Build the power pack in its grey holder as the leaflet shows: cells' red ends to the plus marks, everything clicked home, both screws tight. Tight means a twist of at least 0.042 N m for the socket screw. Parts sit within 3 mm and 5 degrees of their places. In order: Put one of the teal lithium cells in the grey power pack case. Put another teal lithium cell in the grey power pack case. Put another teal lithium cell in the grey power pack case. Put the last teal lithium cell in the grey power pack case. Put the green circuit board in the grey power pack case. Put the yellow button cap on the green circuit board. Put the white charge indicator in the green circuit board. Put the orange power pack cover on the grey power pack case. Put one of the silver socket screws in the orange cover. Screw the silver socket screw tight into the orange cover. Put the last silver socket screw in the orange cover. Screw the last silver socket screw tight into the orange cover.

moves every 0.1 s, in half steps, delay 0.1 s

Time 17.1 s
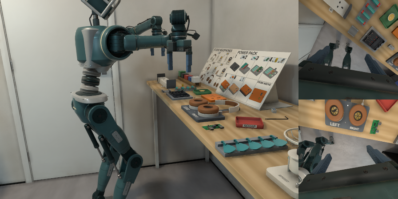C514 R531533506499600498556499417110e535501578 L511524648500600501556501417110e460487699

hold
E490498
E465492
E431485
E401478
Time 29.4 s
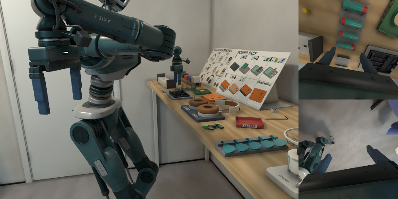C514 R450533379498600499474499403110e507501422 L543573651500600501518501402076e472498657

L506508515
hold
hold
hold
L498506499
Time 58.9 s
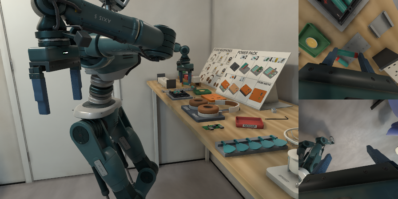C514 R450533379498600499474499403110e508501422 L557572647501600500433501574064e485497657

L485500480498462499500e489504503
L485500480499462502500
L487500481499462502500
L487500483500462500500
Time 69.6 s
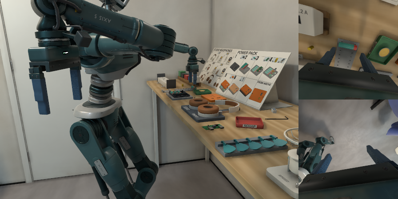C514 R450533379498600499474499403110e508501422 L571576658500600500518501402076e499501654

L500524500
L498512499
hold
L500500500
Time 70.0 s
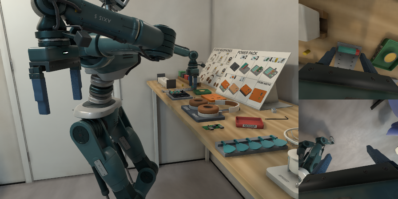C514 R450533379498600499474499403110e508501422 L571581658500600501518501402076e501502653

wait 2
L500500500500500500460
L500500500500500500460
L500500500500500500460
L500500500500500500460
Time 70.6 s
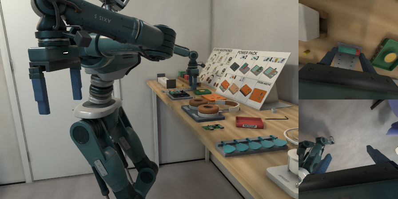C514 R450533379498600499474499403110e508501422 L571581658500600501518501402067e501502653

L500500500500500500490
L500500500500500500490
L500500500500500500490
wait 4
L500490500
L500478500
L499464497
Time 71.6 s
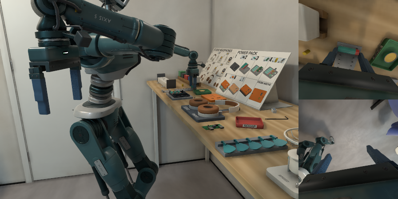C514 R450533379498600499474499403110e508501422 L571581658500600501518501402064e501501653

L494456492
L482464471
L471476448
L461490434e465498509
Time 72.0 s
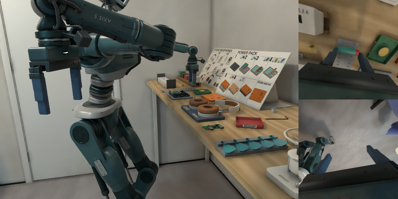C514 R450533379498600499474499403110e508501422 L569573656500600501518501402064e497500654

L457496428e468500508
L457500427e472498508
L457500427e477494507
L457500427e482498504
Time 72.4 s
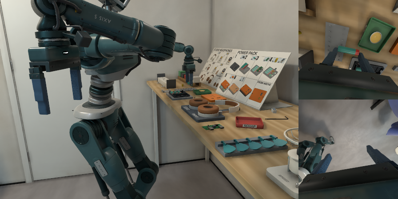C514 R450533379498600499474499403110e508501422 L562572643500600501518501402064e490499656

L457500427
L458500431
L460500436
L467506447
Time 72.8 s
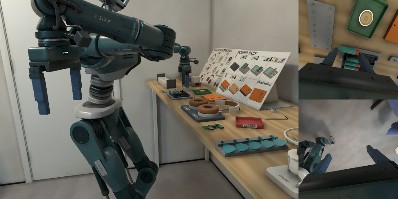C514 R450533379498600499474499403110e508501422 L552572626500600501518501402064e487499656

L474514458
L485522476
L494522492
L500516500
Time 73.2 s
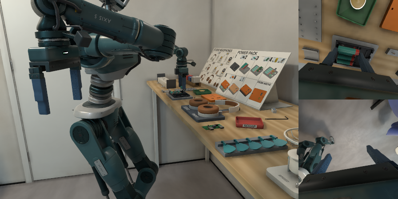C514 R450533379498600499474499403110e508501422 L547574617500600501518501402064e487499656

hold
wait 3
L500500500
L500504500
L500506500
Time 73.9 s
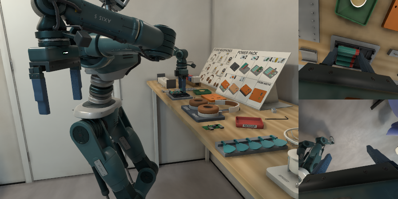C514 R450533379498600499474499403110e508501422 L547576617500600501518501402064e488499656

L500508500
L500508500
L500508500
L500506500
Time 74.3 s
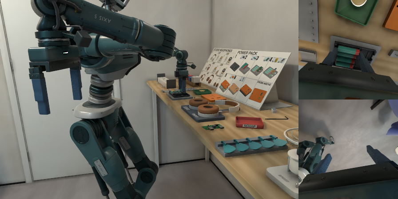C514 R450533379498600499474499403110e508501422 L547578617500600501518501402064e489499656

L498506499
L498506499
L500508500
L500508500
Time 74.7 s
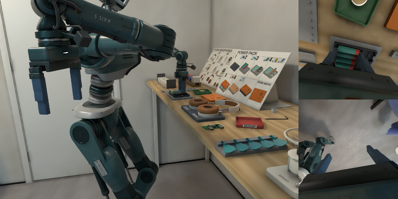C514 R450533379498600499474499403110e508501422 L547579617500600501518501402064e489499656

L500510500
L500512500
L500514500
L501512498
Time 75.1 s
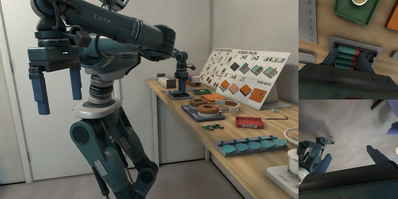C514 R450533379498600499474499403110e508501422 L547580617500600501518501402064e489499656

L500514500
L500516500
hold
hold
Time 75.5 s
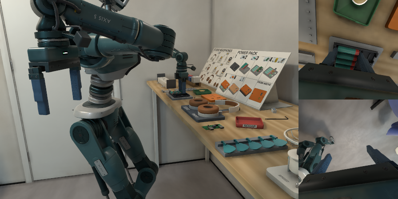C514 R450533379498600499474499403110e508501422 L547581617500600501518501402064e490499656

L498506499
L498502499500500500514
L498500499500500500510
hold
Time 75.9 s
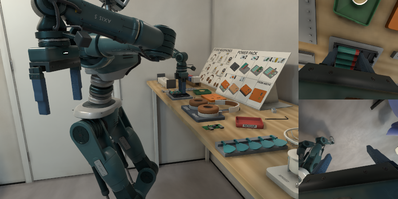C514 R450533379498600499474499403110e508501422 L547581617500600501518501402064e489499656

L500502500
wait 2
L502490501
L502476501
L501460498
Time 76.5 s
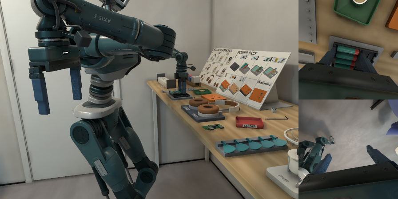C514 R450533379498600499474499403110e508501422 L547580617500600501518501402074e489499656

L499452491500502500500
L500450468500508500500
L502454444500516500500
L502464425499522502500
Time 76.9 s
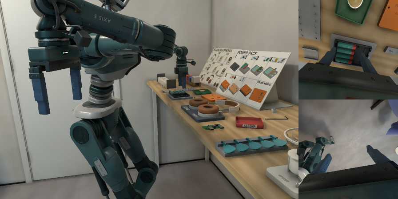C514 R450533379498600499474499403110e508501422 L547571615500600501515501401074e488498656

L503474417499526502500
L501480410500526500500
L501480408500526500500
L501478410500526500500
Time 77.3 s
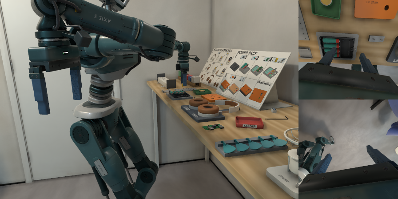C514 R450533379498600499474499403110e508501422 L547565598500600501498501400074e499500654

L501478410500528500493e582504464
L500480411500528500500e582498458
L503482410500526500500e582500450
L503488410500526500500e581504441
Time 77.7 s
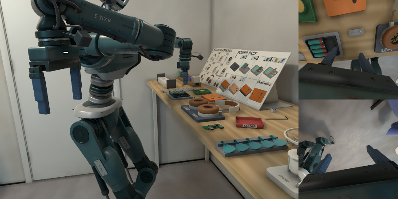C514 R450532379498600499474499403110e508501422 L548560581500600501481501402067e516502646

L506490407497528501500e580500432
L510496408499528502500
L512500407500528500500
L510502408498528499500
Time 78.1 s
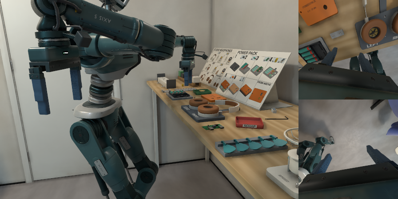C514 R450533379498600499474499403110e508501422 L549558560500600501460501408067e533502632

L510502408498528499500
L512502409498530499500
L512502407500528500500
L512502409500528500500
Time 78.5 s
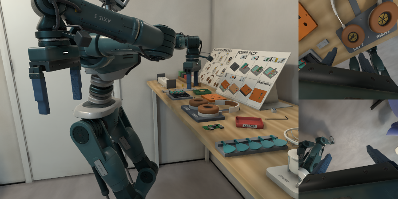C514 R450533379498600499474499403110e508501422 L552558541500600501442501419067e545503615

L510502408498528499500e529498413
L512500409498528499500e524492411
L512500409499528497500
L512502409500528500500
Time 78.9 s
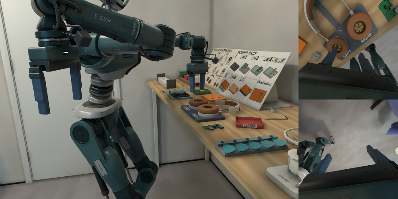C514 R450533379498600499474499403110e508501422 L555559522500600501427501432067e552503596

L512500409500528500500
L510502408498528499500
L510504408498528499500
L512508409498528499500
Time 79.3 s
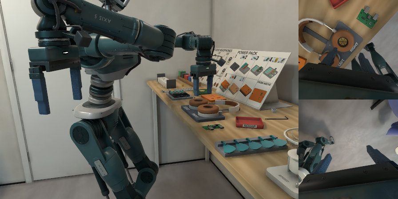C514 R450533379498600499474499403110e508501422 L557559503500600501414501448067e554504577

L513514411498526499500
L512524413499522497500
L511536417501518498500e471510410
L510550427500514500500
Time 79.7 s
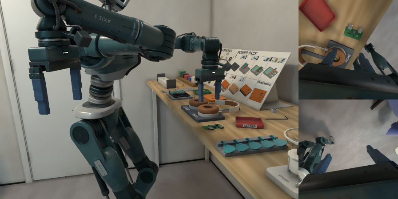C514 R450533379498600499474499403110e508501422 L559561486500600501407500463067e551505558

L509558442498510499500
L504560468
L504556487499502497500
L503546499
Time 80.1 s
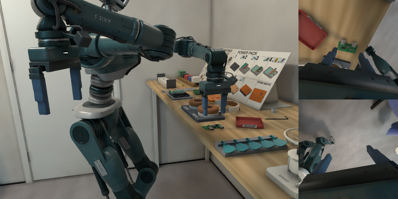C514 R450533379498600499474499403110e508501422 L561573472500600501404501473067e544510544

L500532500
L500516500
hold
hold
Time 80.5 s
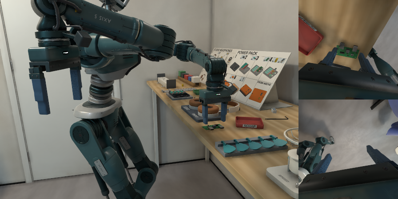C514 R450533379498600499474499403110e508501422 L561580471501600500404501473067e543514543

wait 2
L500502500
L502506501
L502510501
L500510500
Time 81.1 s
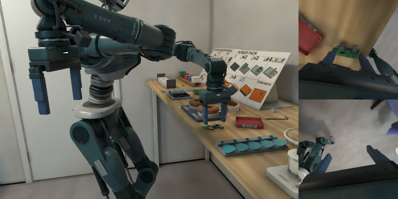C514 R450533379498600499474499403110e508501422 L562580471501600500404501473067e543515543

L500510500
L500510500
L502510501
L500510500
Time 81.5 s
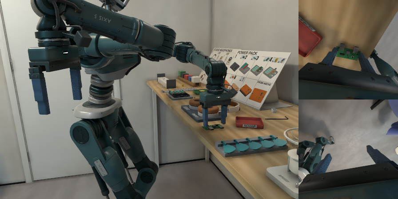C514 R450533379498600499474499403110e508501422 L562582471501600500404501473067e543516543

L500510500
L500510500
L502508501
hold
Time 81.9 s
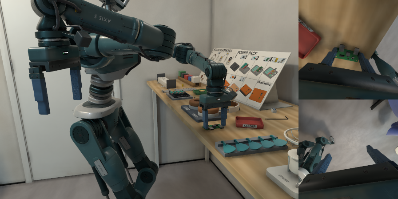C514 R450533379498600499474499403110e508501422 L562585471501600500404501473067e543517542

hold
hold
L500500500500500500460
L500500500500500500460
L500500500500500500460
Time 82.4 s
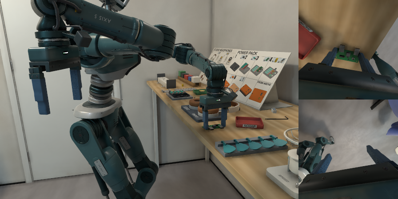C514 R450533379498600499474499403110e508501422 L562585471501600500404501473063e542517542

L500500500500500500490
L500500500500500500490
L500500500500500500490
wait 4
L500488500
L500476500
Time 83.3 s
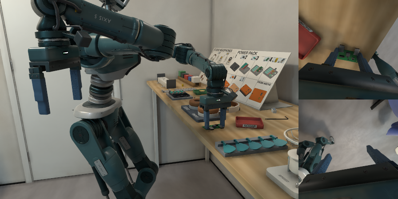C514 R450533379498600499474499403110e508501422 L562585471501600500404501473057e542517542

L500460500
L499448502e510468508
L498434512e517460518
L496428524e521462530
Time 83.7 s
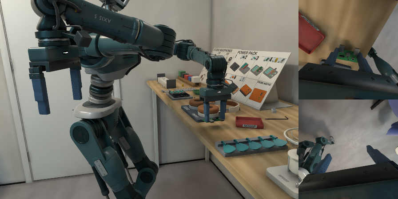C514 R450533379498600499474499403110e508501422 L562577472501600500404501473057e544513544

L493434546e528468554
L491442564e531470570
L490456581e531476584
L491470590501502503500e526482593
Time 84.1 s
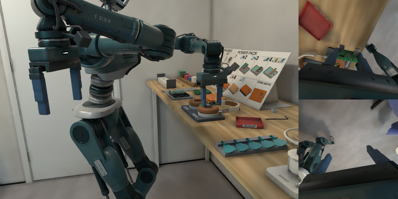C514 R450533379498600499474499403110e508501422 L560563482502600500404502473057e549506554

L490484592
L490492594501504503500
L487496595
L487500595500502500500
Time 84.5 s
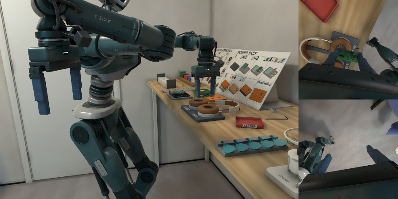C514 R450533379498600499474499403110e508501422 L558559501501600500403501475057e554503573

L487502595502504501500
L489502595502504501500
L489502595502504501500e483494595
L489502595e476492595
